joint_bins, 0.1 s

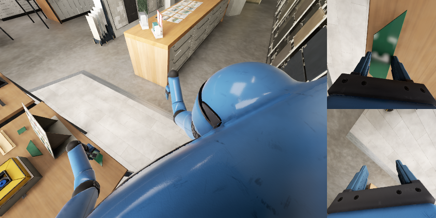R joints 34 26 79 0 -106 -18, 485 -500 210, 0 0 -100, 27 96 0, 74. L joints 4 23 56 0 -79 14, 545 246 54, 0 0 -100, -30 95 0, 54. Torso joints 845. Base. Camera 63 -46 941, 42 -36 -83, -66 -75 -1

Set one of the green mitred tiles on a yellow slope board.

128 128 128 128 128 128 200 125 119 145 128 120 126 120 128 128 128 128
